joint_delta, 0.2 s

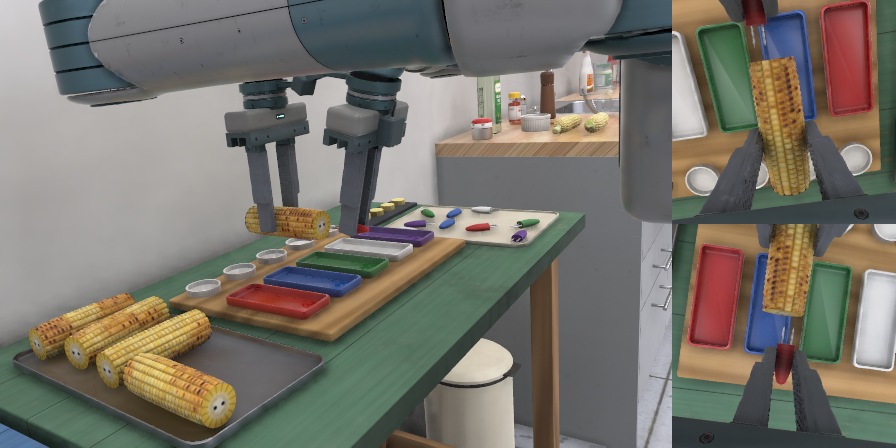R joints 86 19 -86 127 -107 99 -74, 487 -18 109, 26 -1 -96, 0 -100 1, 18. L joints 89 13 -88 89 -91 91 -104, 615 -10 109, 0 0 -100, 1 100 0, 44. Torso joints 702. Base. Camera 22 654 321, 57 -78 -25, -82 -57 -10

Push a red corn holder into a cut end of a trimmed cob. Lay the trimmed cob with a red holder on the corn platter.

R499497501496497498498482 L500500500500501500500490 B500500500
